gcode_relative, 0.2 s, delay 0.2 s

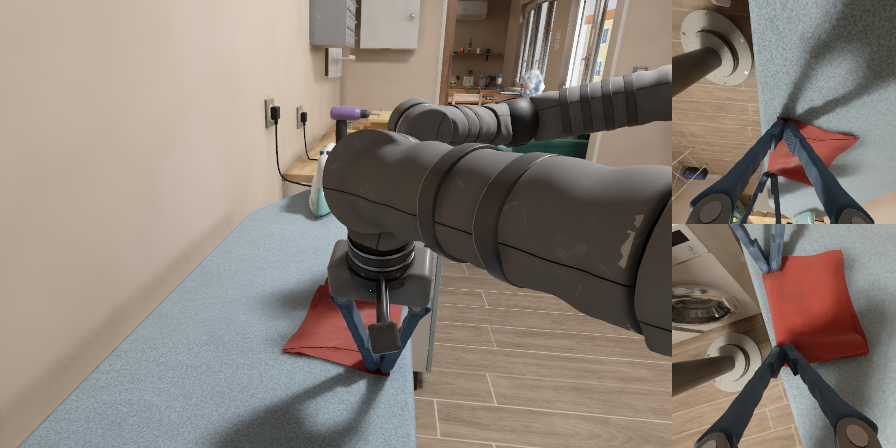R 546 52 902, 1 41 -91, 100 -1 1, 0. L 546 209 896, 2 -35 -94, 100 5 0, 0. Camera 479 666 1223, 25 -91 -33, -96 -27 2

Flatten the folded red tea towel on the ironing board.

T2 G91 G1 X-6.5 Y-0.6 Z0.5 A0.0 B-0.1 C2.1 S0.0
